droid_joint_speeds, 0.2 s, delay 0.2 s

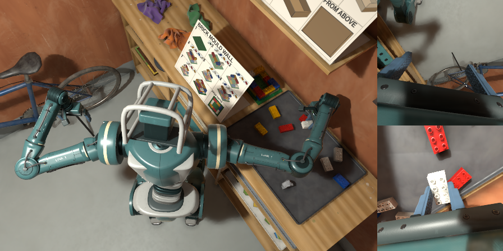R joints 68 110 -64 84 97 -95 57, 233 -667 77, 0 0 -100, 99 15 0, 31. L joints 90 115 -62 135 110 -109 23, 200 424 117, 0 0 -100, 0 100 0, 110. Torso joints 256. Base. Camera -377 -117 1320, 42 2 -91, 4 -100 0

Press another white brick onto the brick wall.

[-0.05, -0.54, 0.36, -0.03, -0.24, -0.25, 1.18, 0.79, 0.00, 0.00, 0.00, 0.00, 0.00, 0.00, 0.00, 0.00, 0.000, 0.000, 0.000, 0.00]
